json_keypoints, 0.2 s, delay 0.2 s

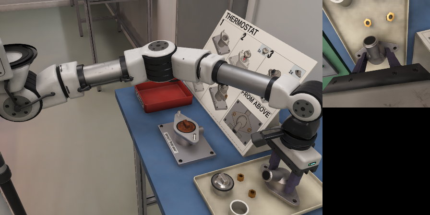R 713 -447 34, 0 0 -100, 21 98 0, 52. Camera 231 -688 568, 42 69 -58, 86 -52 0
{"arm": {"points": [713.2, -447.1, 153.6, 705.7, -481.8, 33.5, 720.8, -411.7, 33.7]}}

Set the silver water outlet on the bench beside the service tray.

{"arm": {"points": [712.4, -446.7, 151.9, 705.9, -476.5, 31.8, 719.0, -416.2, 32.0]}}
